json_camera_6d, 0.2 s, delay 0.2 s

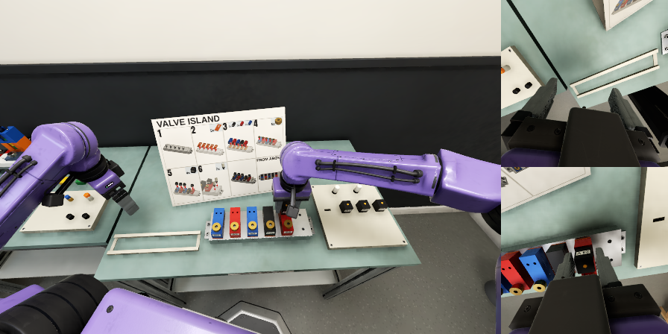R 108 123 587, 0 66 75, 100 -2 2, 39. L -359 91 531, 0 66 75, 84 41 -36, 92. Base. Head 14 49. Camera 607, 0 -66 -75
{"right": {"position": [0.108, 0.123, 0.587], "rotation": [-0.029, -0.750, 0.661, 1.000, -0.023, 0.017], "gripper": 0.039}, "left": {"position": [-0.359, 0.091, 0.531], "rotation": [0.544, -0.630, 0.555, 0.839, 0.410, -0.357], "gripper": 0.092}, "base": [0.000, 0.000, 0.000], "head": [0.249, 0.848]}

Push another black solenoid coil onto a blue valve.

{"right": {"position": [0.108, 0.120, 0.583], "rotation": [-0.029, -0.750, 0.661, 1.000, -0.022, 0.018], "gripper": 0.039}, "left": {"position": [-0.359, 0.092, 0.531], "rotation": [0.544, -0.630, 0.555, 0.839, 0.410, -0.357], "gripper": 0.092}, "base": [0.000, 0.000, 0.000], "head": [0.249, 0.848]}
